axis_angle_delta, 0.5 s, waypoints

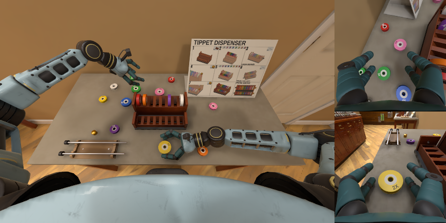R 254 10 32, -8 94 -32, 100 9 1, 69, tips 19 -43 131, 19 43 131, -19 42 131, -19 -43 131. L 587 155 148, 33 -56 -76, -93 -34 -15, 70, tips 19 43 131, 19 -43 131, -19 -43 131, -19 43 131. Base. Head 0 58. Camera 122 0 542, 53 0 -85, 0 -100 0

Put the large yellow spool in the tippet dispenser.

right position: 0.0 0.0 0.0; gripper: 7.0; thumb: 0.0 0.0 0.0; index: 0.0 0.0 0.0; middle: 0.0 0.0 0.0; ring: 0.0 -0.1 0.0
left position: 3.5 4.2 -8.8; rotation: -0.96 -0.12 0.27 28.4; gripper: 7.0; thumb: 0.0 0.0 0.0; index: 0.0 0.0 0.0; middle: 0.0 0.0 0.0; ring: 0.0 0.1 0.0
base: 0.0 0.0 0.0
